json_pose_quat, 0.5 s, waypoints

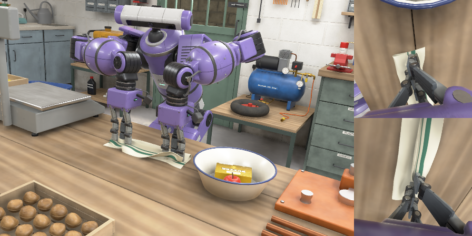R 621 216 834, 7 0 -100, 99 9 7, 0. L 598 406 825, -4 -1 -100, 99 10 -4, 0. Camera 1435 914 1264, -81 -49 -31, -53 84 7
{"right": {"position": [0.621, 0.216, 0.834], "rotation": [0.027, 0.672, 0.739, 0.025], "gripper": 0.000}, "left": {"position": [0.598, 0.406, 0.825], "rotation": [0.010, -0.672, -0.741, 0.017], "gripper": 0.000}}

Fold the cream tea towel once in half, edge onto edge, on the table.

{"right": {"position": [0.629, 0.221, 0.860], "rotation": [0.125, 0.661, 0.728, 0.133], "gripper": 0.001}, "left": {"position": [0.598, 0.408, 0.820], "rotation": [0.015, -0.669, -0.743, 0.014]}}
